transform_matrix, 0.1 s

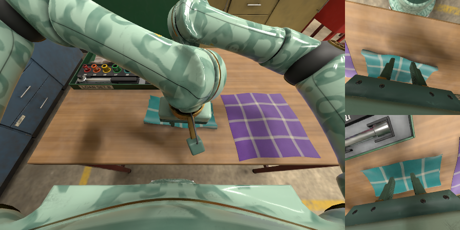R 454 -33 62, -14 1 -99, -6 -100 0, 42. L 342 -28 62, 14 -1 -99, 6 100 0, 42. Base. Head 0 60. Camera 188 0 383, 50 0 -87, 0 -100 0
right matrix: 0.988 -0.058 -0.141 0.454 -0.057 -0.998 0.011 -0.033 -0.141 -0.003 -0.990 0.062; gripper: 0.042
left matrix: -0.988 0.064 0.141 0.342 0.063 0.998 -0.007 -0.028 -0.141 0.002 -0.990 0.062; gripper: 0.042
base: 0.000 0.000 0.000
head: -0.001 1.051

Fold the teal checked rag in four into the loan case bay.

right matrix: 0.989 -0.058 -0.140 0.454 -0.057 -0.998 0.011 -0.034 -0.140 -0.003 -0.990 0.063
left matrix: -0.988 0.064 0.142 0.341 0.063 0.998 -0.007 -0.028 -0.142 0.002 -0.990 0.062
base: 0.009 0.003 0.001
